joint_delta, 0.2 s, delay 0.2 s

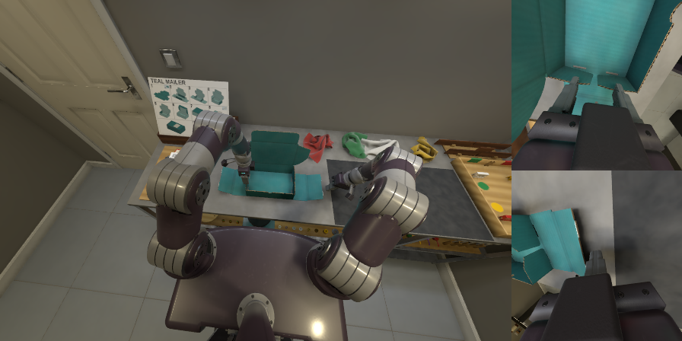R joints 31 55 39 59 36 41 -63, 454 -326 34, 9 40 -91, 5 -92 -39, 0. L joints -11 37 44 75 7 23 -84, 456 99 83, 2 -5 -100, -100 -2 -2, 65. Torso joints 786. Base. Head 6 58. Camera 6 5 858, 53 6 -85, 10 -99 0

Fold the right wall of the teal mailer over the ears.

R489527500479542538476500 L501522496483502507496502 T499 B500500500
